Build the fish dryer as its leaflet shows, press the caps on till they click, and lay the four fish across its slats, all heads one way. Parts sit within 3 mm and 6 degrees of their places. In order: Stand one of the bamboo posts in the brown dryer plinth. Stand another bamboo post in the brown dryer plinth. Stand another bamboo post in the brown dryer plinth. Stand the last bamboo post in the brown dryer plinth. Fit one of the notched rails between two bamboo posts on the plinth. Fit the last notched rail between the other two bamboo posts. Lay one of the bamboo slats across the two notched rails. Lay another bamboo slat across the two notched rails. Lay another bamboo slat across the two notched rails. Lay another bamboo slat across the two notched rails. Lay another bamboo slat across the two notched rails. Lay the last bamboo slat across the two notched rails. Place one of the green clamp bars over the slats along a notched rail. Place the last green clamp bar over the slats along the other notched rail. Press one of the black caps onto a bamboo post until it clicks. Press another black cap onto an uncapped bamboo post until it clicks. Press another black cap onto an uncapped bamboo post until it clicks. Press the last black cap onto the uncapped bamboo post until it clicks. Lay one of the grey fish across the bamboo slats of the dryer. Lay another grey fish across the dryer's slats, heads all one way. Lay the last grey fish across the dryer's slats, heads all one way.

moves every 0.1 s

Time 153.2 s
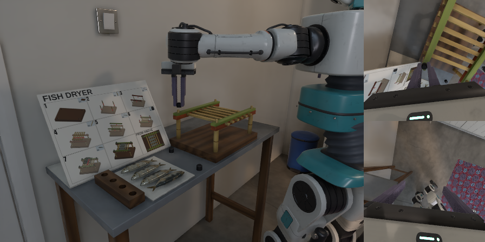C518 R684540537500600499584499445128e754494515 L497561485499600501598502480018e506501412

L498508494
L500508498
L501506501
hold
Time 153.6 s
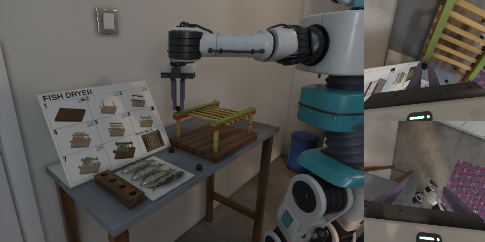C518 R684540537500600499584499446128e754494515 L497564484499600502598502480018e506501410

L500500500
hold
hold
L500502500
L499505500
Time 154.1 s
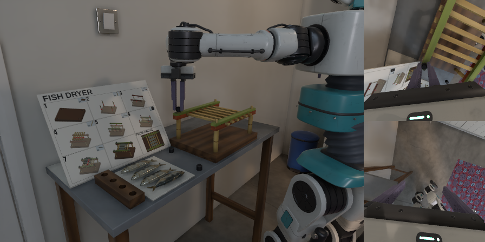C518 R684540537500600499584499445128e754494515 L497565484499600502598502480018e506501410

L500506500
L500505501
hold
L500503501
